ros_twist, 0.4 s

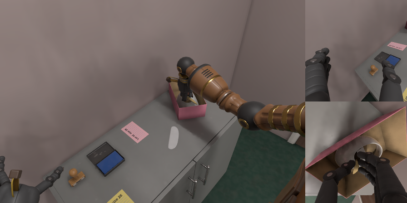R 675 -469 85, 12 -24 -96, 48 -84 27, 6, tips 0 -11 144, 23 11 146, 0 12 146, -23 11 146. L 666 255 275, 83 -46 -31, -55 -74 -39, 126, tips 0 76 145, 23 -74 147, 0 -74 147, -23 -74 147. Camera 190 206 788, 55 -50 -67, -70 -71 -5

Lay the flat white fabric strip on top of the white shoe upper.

right_twist: {linear: {x: 0.023, y: 0.013, z: -0.016}, angular: {x: -0.04, y: 0.19, z: 0.70}}
right_gripper: {position: 0.003}
right_thumb: {thumb_x: 0.000, thumb_y: 0.000, thumb_z: 0.000}
right_index: {index_x: 0.000, index_y: 0.000, index_z: 0.000}
right_middle: {middle_x: 0.000, middle_y: 0.000, middle_z: 0.000}
right_ring: {ring_x: 0.000, ring_y: 0.000, ring_z: 0.000}
left_twist: {linear: {x: -0.003, y: 0.009, z: 0.001}, angular: {x: 0.00, y: 0.00, z: 0.01}}
left_gripper: {position: 0.126}
left_thumb: {thumb_x: 0.000, thumb_y: 0.000, thumb_z: 0.000}
left_index: {index_x: 0.000, index_y: 0.000, index_z: 0.000}
left_middle: {middle_x: 0.000, middle_y: 0.000, middle_z: 0.000}
left_ring: {ring_x: 0.000, ring_y: 0.000, ring_z: 0.000}
